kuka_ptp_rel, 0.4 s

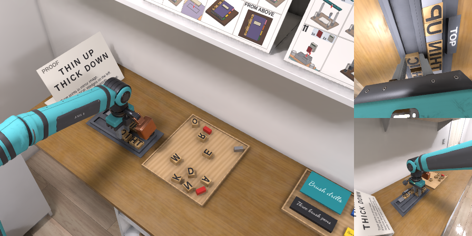R joints 6 3 105 0 72 88, 674 -67 38, 0 0 -100, 100 -8 0, 33. Base. Camera 13 -717 1137, 57 34 -75, 52 -85 1

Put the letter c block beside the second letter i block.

PTP_REL {A1 0.12, A2 0.22, A3 0.29, A4 0.00, A5 -0.51, A6 -0.13}
GRIP(28.5)
